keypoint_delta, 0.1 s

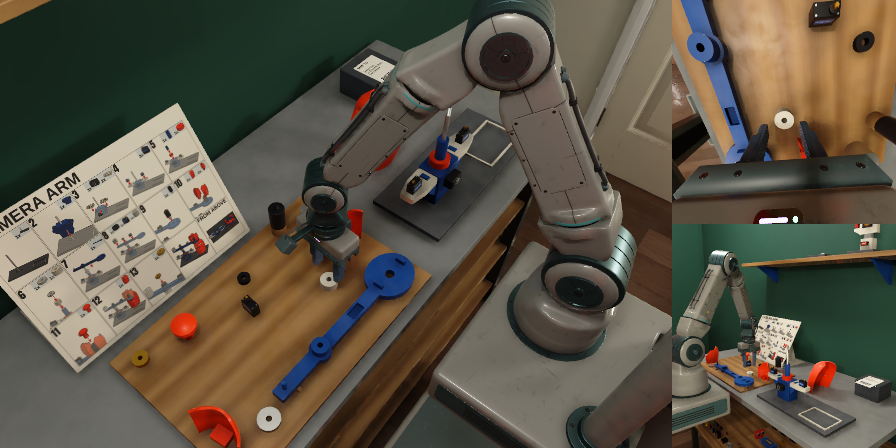R -14 873 598, 0 100 0, -71 0 70, 44. Base. Camera 946, 0 78 63, 100 0 0

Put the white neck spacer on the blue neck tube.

R501504502500500498500500498 B500500500
